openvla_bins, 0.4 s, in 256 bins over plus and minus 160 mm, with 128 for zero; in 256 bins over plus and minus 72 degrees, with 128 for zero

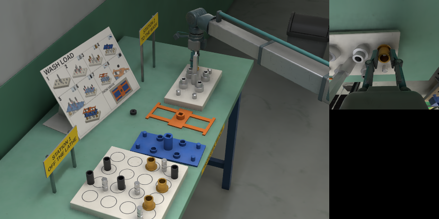R 137 -210 2152, 0 80 59, 37 -55 75, 29. Base. Camera 1138, 0 -81 -59

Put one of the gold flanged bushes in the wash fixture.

128 130 129 128 128 128 104 128 128 128
